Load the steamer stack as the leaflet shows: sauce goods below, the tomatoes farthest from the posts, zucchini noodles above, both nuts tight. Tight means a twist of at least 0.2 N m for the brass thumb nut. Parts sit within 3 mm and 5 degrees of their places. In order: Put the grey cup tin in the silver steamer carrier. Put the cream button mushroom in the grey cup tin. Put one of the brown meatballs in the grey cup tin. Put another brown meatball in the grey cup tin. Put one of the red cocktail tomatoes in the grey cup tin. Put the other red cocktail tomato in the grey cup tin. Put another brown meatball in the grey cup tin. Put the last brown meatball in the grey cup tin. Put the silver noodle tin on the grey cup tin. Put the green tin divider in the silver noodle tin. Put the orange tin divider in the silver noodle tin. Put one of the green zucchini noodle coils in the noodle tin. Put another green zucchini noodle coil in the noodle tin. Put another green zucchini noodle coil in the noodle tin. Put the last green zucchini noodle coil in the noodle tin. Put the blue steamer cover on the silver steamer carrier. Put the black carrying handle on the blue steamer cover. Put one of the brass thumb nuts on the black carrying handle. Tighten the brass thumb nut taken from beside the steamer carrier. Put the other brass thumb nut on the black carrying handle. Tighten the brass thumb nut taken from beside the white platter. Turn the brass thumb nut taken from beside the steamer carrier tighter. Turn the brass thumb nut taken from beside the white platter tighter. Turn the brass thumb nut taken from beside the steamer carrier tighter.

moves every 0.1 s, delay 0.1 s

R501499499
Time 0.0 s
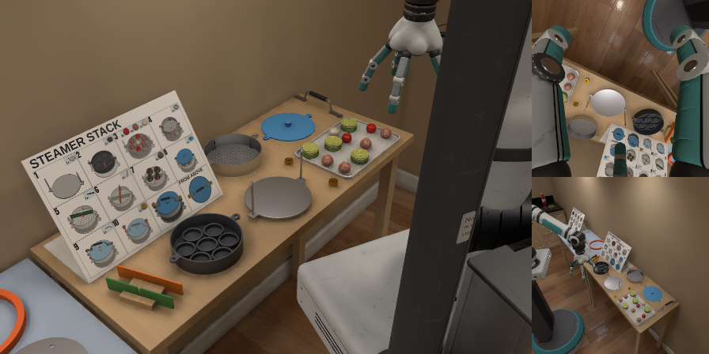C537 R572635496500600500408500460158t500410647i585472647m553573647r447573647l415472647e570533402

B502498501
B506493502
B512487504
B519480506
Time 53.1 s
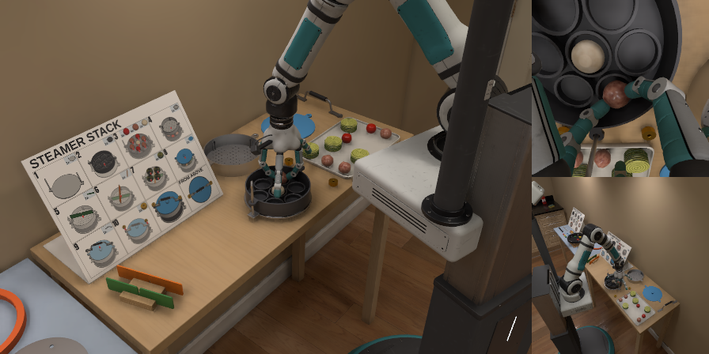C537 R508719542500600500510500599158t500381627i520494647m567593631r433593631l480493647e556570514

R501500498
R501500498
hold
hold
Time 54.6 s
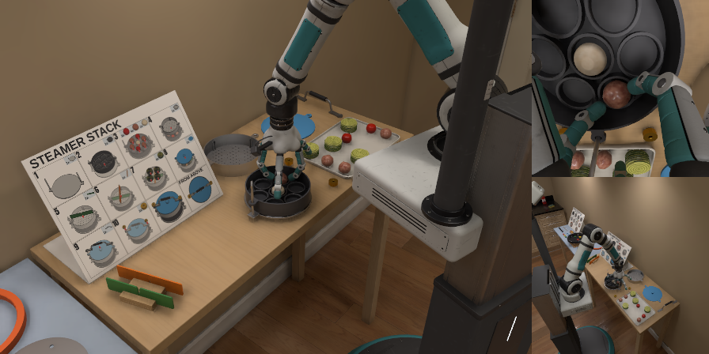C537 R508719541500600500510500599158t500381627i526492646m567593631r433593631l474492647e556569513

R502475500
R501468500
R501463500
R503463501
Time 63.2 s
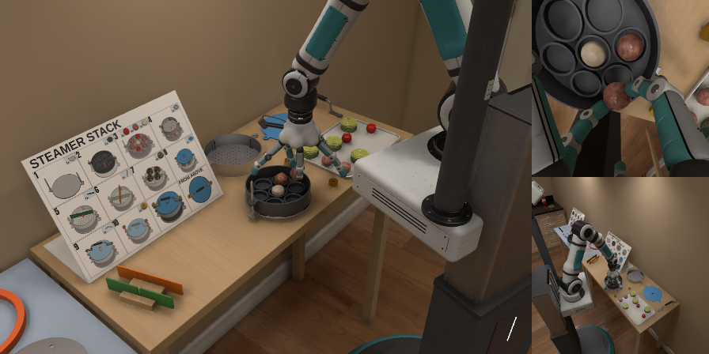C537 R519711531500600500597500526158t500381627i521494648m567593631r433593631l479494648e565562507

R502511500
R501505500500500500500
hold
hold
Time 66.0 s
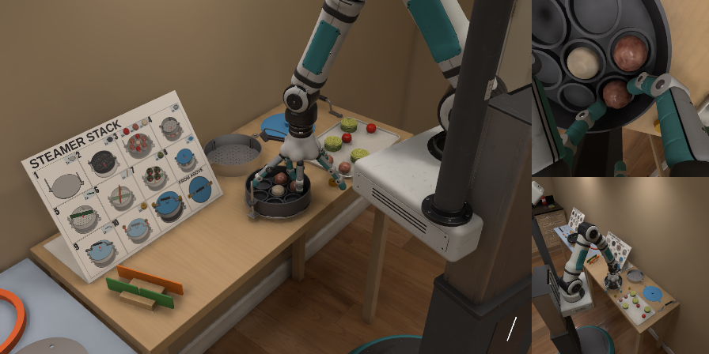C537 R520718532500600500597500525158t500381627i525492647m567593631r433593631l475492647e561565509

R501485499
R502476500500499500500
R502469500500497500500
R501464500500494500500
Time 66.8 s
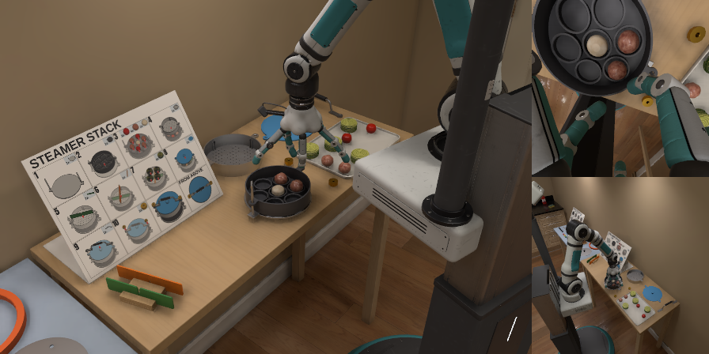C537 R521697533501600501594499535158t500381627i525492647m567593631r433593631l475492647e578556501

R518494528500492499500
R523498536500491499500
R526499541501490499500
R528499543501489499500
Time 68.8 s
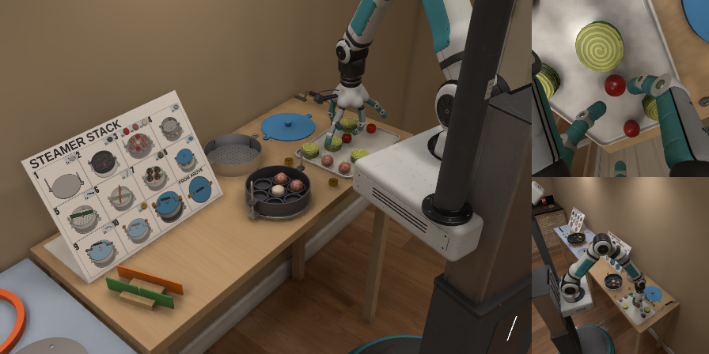C537 R559716597504600506559493581158t500381627i525492647m567593631r433593631l475492647e581571538

hold
R499493497
R496486493
R493479486500503500500
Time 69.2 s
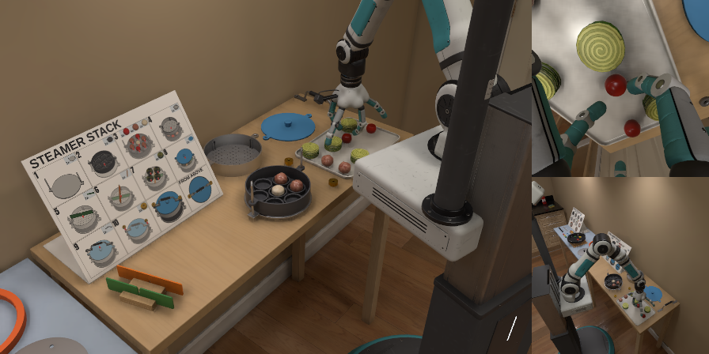C537 R559714596504600506559493581158t500381627i525492647m567593631r433593631l475492647e581569536

R489475480499505500500
R485471474499507501500
R482469469499509501500
R480471465499511501500
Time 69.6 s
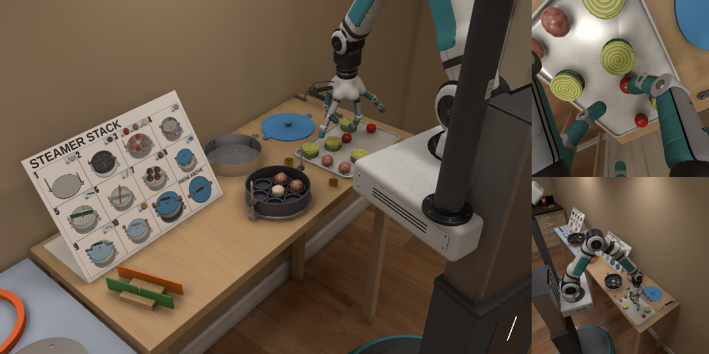C537 R553703586504600505566494575158t500381627i525492647m567593631r433593631l475492647e582562523

R478475463499511501500
R476480460498512501500
R475485458498513501500
R474489456499513501500
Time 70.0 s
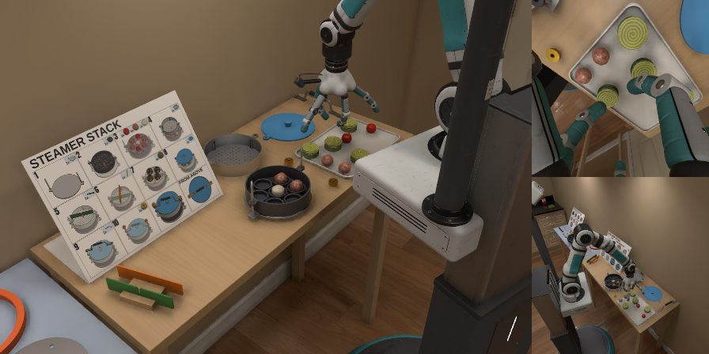C537 R543693570504600503578495562158t500381627i525492647m567593631r433593631l475492647e584556510

R473493455499512502500
R473497454498512502500
R473501455498513502500
R476505458499512502500
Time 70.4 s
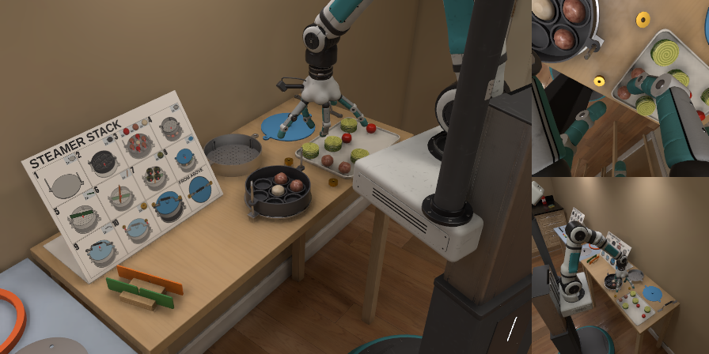C537 R530691549502600502589497546158t500381627i525492647m567593631r433593631l475492647e583555503

R478508463499510501500
R483512471499508501500
R487517478499507502500
R493523487499506502500
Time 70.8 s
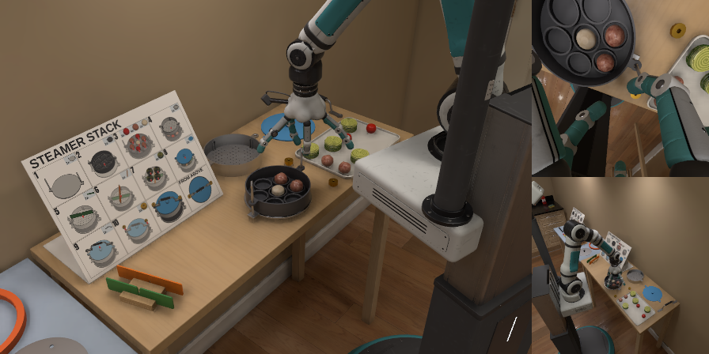C537 R521695535501600501595498533158t500381627i525492647m567593631r433593631l475492647e577556501

R498527494499505501500
R500528499499505501500
R501526500500504501500
R502520500
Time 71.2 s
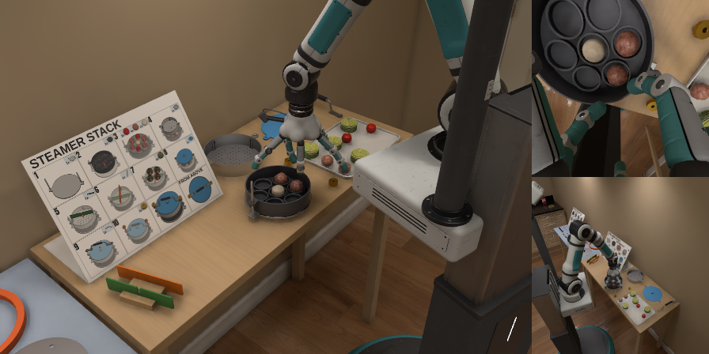C537 R520707532500600500597500525158t500381627i525492647m567593631r433593631l475492647e568560506

R502513500
R501505500
hold
hold
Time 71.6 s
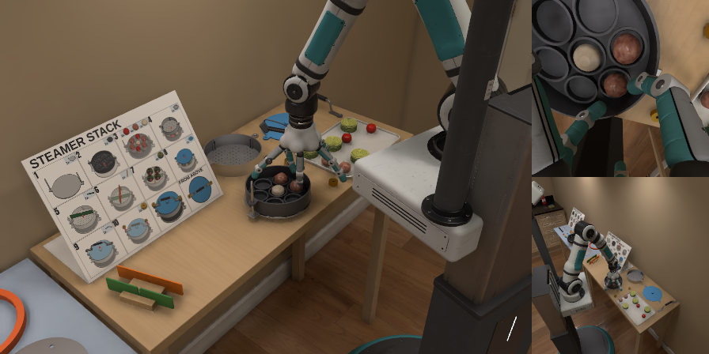C537 R520712532500600500597500524158t500381627i525492647m567593631r433593631l475492647e565562507

hold
R502493500
R501485500500499500500
R501476499500497500500
R502472500500495500500
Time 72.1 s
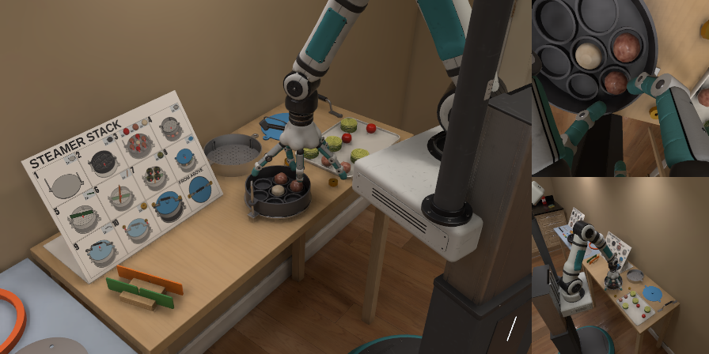C537 R520708532500600500597500525158t500381627i525492647m567593631r433593631l475492647e570559505

R504472503500495500500
R506475508500495499500
R511480517500494499500
R516484526500492499500
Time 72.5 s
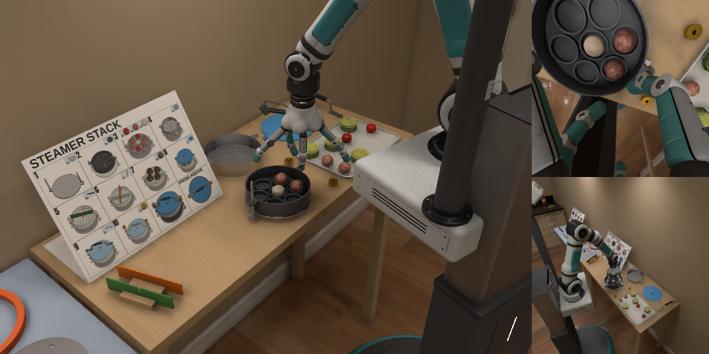C537 R521697535501600500594499533158t500381627i525492647m567593631r433593631l475492647e578556502

R522489534500491499500
R526492540501489499500
R528496543501488499500
R529500544501487498500
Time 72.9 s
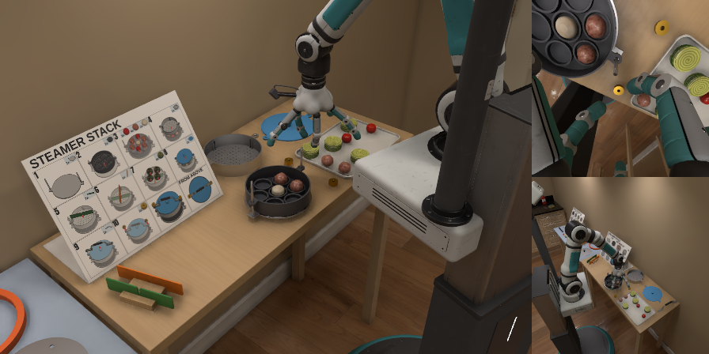C537 R531692550501600501588498547158t500381627i525492647m567593631r433593631l475492647e583555505

R529504545501487498500
R529507545502487499500
R528511544502487499500
R527515542502488498500
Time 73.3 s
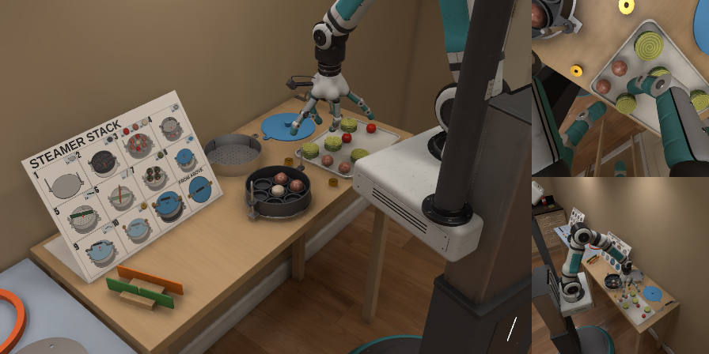C537 R543695570503600502577497563158t500381627i525492647m567593631r433593631l475492647e583558515

R525520538502489499500
R523524535502489499500
R521525531501490499500
R518525526501492499500
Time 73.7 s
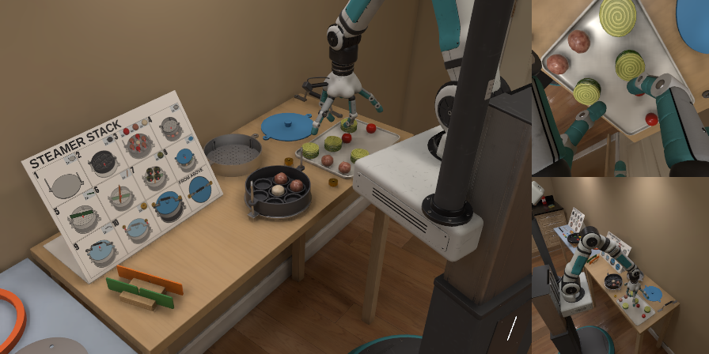C537 R553704587504600504565494576158t500381627i525492647m567593631r433593631l475492647e582564528

R514523521502495500500
R511520516501496500500
R508515510
R504511505
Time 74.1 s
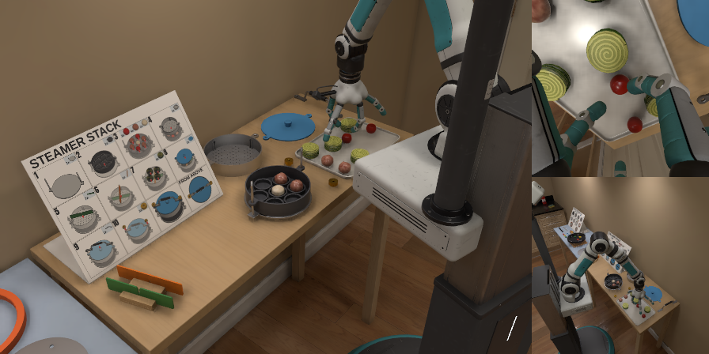C537 R559714596504600505559494581158t500381627i525492647m567593631r433593631l475492647e581570537

R502505502
R501501500501500500500
hold
hold
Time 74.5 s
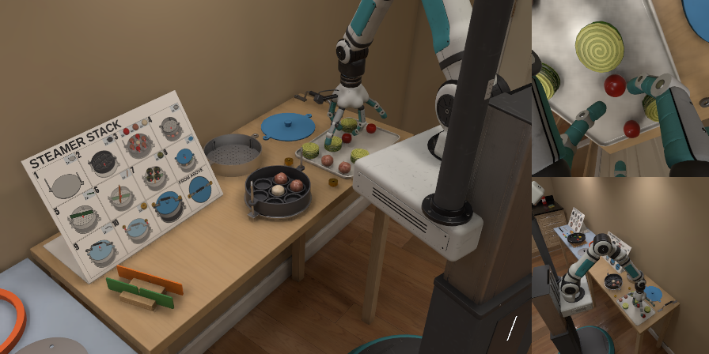C537 R559716597504600506559493581158t500381627i525492647m567593631r433593631l475492647e581571538

hold
R501504500
R501509499
R501511499
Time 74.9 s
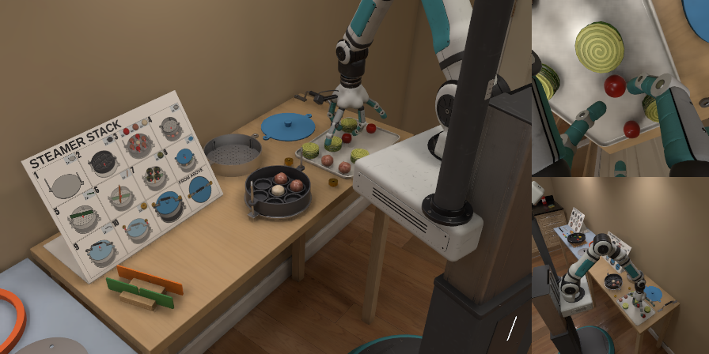C537 R559718597504600506559493581158t500381627i525492647m567593631r433593631l475492647e580572540

R500510500
R501508500
R501505499
hold
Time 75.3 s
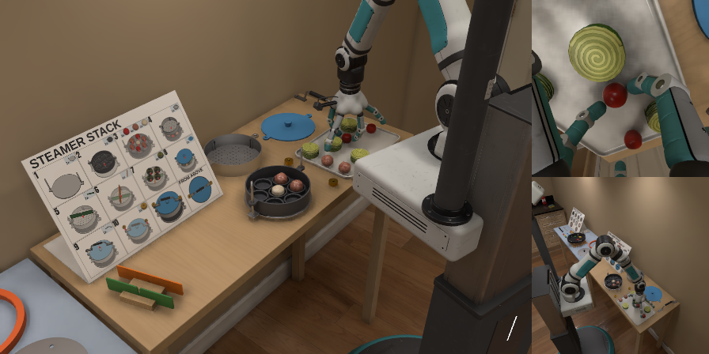C537 R559722597504600506559493581158t500381627i525492647m567593631r433593631l475492647e579575542

R501500499
hold
hold
Ri494502499l506502499
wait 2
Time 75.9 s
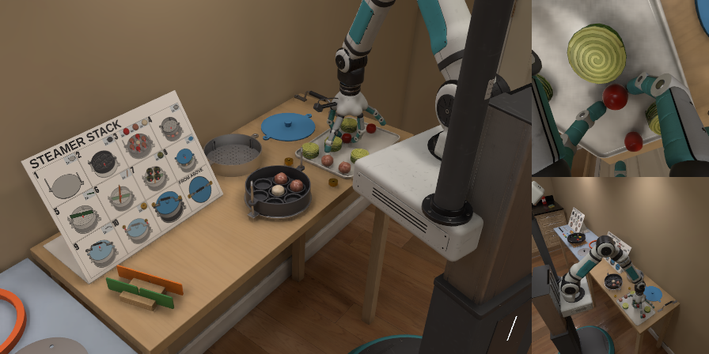C537 R559722597504600506559493581158t500381627i523493647m567593631r433593631l477493647e579575542

Ri496501500l504501500
Ri494501499l506501499
Ri492501498l508501499
Ri491502497l509501498
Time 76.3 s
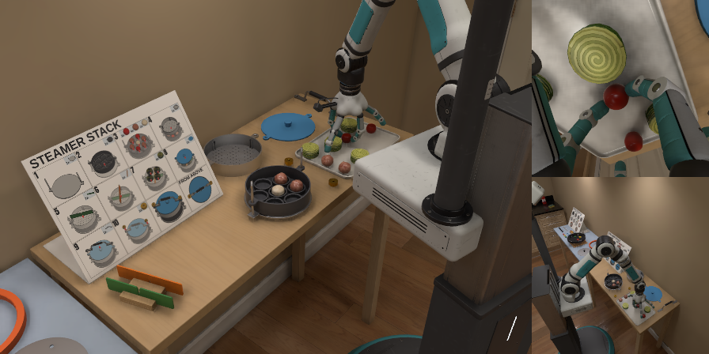C537 R559722597504600506559493581158t500381627i521494648m567593631r433593631l479494648e579575542

Ri490502496l510501496
Ri489502494l510500495
hold
hold
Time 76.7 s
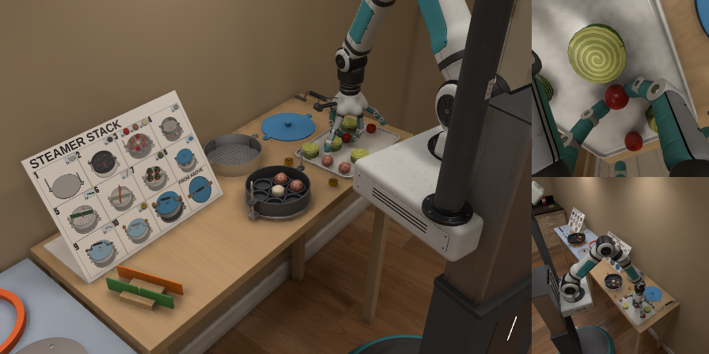C537 R559722597504600506559493581158t500381627i520495647m567593631r433593631l479494648e579575542

R501490500
R501480499500499500500
R501472499500495500500
R500470498500490500500
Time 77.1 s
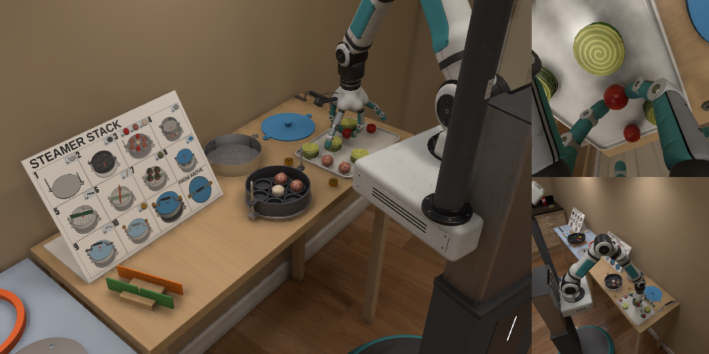C537 R559715597504600506556493583158t500381627i520495647m567593631r433593631l479493648e581570537

R495473494500487500500
R489478489500487500500
R481484482500485500500
R475488477500482500500
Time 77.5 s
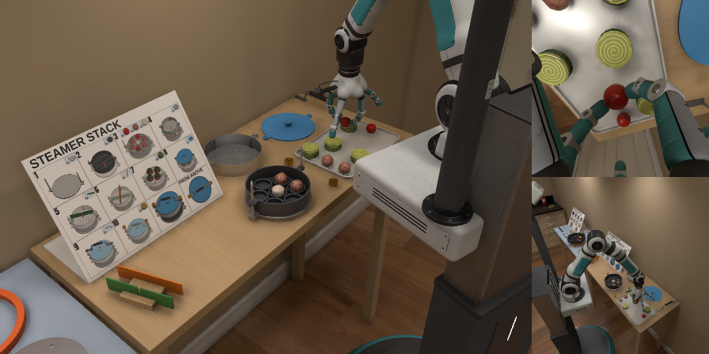C537 R554705592502600507537493592158t500381627i520495647m567593631r433593631l479493648e582565529

R474492474500481500500
R475495475500481500500
R475497475499481500500
R475498476499481500500
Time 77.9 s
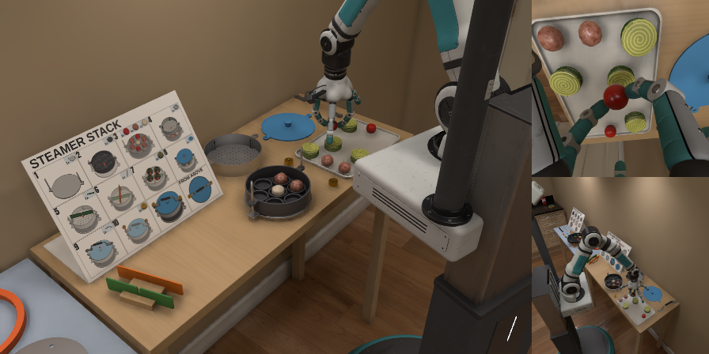C537 R542703581501600507509493599158t500381627i520495647m567593631r433593631l479493648e579562523

R476499476500482501500
R476500476500482501500
R476500477499481500500
R477500477499481500500
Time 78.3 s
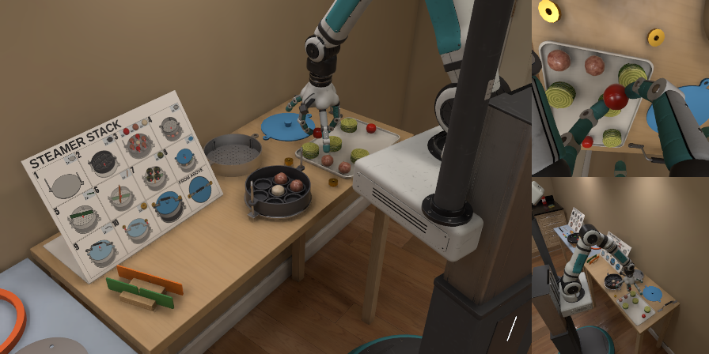C537 R531703571499600507480493598158t500381627i520495647m567593631r433593631l479493648e575562518

R477501477500481501500
R477501477500481501500
R476502476499481500500
R475502476499481500500
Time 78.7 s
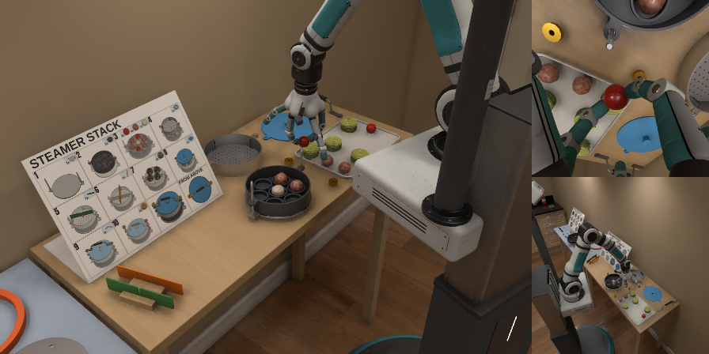C537 R520704560497600506453493588158t500381627i520495647m567593631r433593631l479493648e570562515

R475503476500482501500
R475504476500482501500
R474506475500481501500
R474509474499481500500
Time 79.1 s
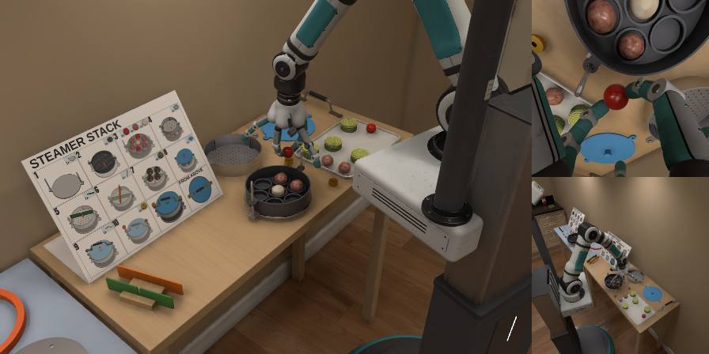C537 R508707549495600506430493571158t500381627i520495647m567593631r433593631l479493648e564564512

R474510474499482500500
R476511476500485501500
R480510480500489501500
R485510485499493501500
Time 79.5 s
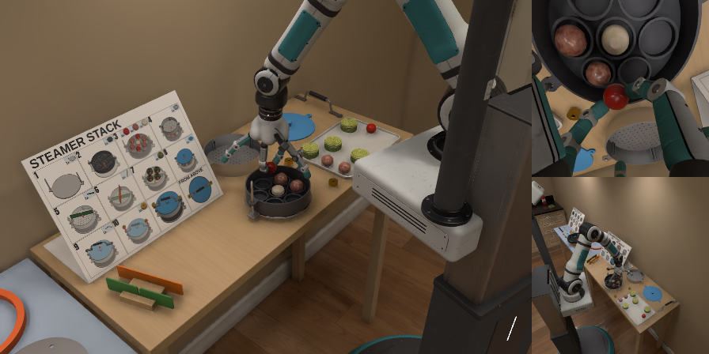C537 R497712539495600504415493553158t500381627i520495647m567593631r433593631l479493648e556568509

R491510490
R496508495
R500504498500500500500
hold
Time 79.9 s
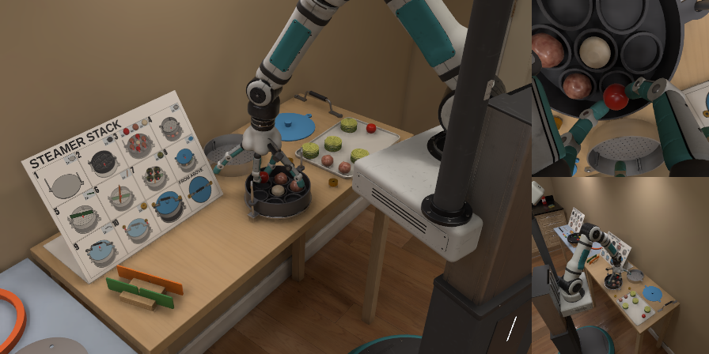C537 R494715536494600503414493551158t500381627i520495647m567593631r433593631l479493648e553570509

hold
R501502499
R501506499
R501507499
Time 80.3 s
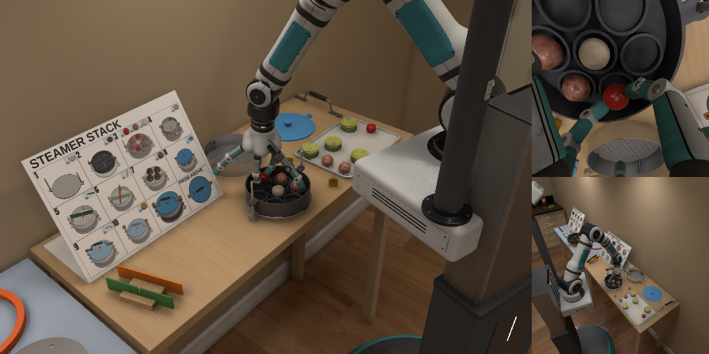C537 R494717536494600503414493551158t500381627i520495647m567593631r433593631l479493648e552571510

R501505500
hold
hold
hold
Ri506498500l496499500
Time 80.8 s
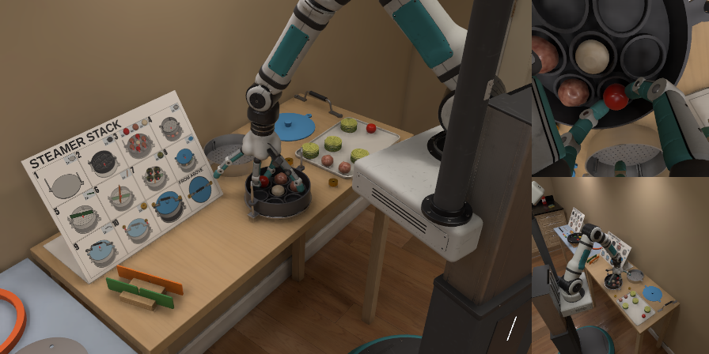C537 R494718536494600503414493551158t500381627i520495647m567593631r433593631l479493648e551572510

Rl495498500
Rl494498500
Ri504498500l497499500
Ri501499500l500500499
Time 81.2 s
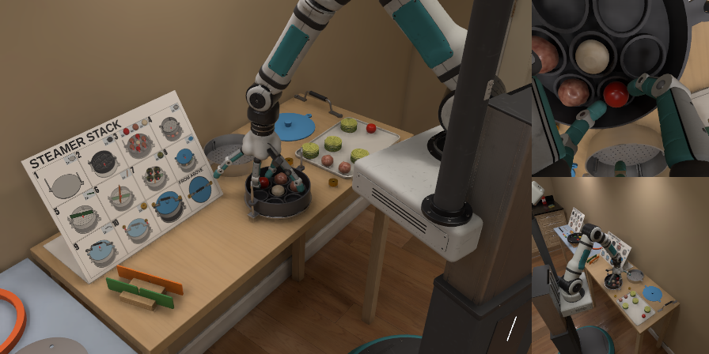C537 R494718536494600503414493551158t500381627i525493647m567593631r433593631l474491648e551572510

Ri500499500
hold
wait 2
R502493500
R502485500
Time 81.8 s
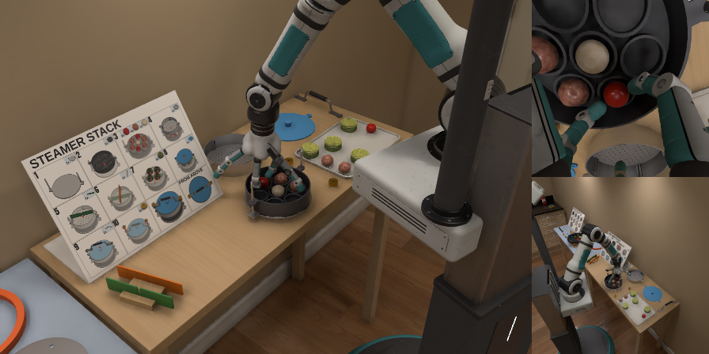C537 R494717536494600503414493551158t500381627i526492647m567593631r433593631l475492647e552571510

R501476499500498500500
R502470499500496500500
R503469501500494500500
R505472503500493499500
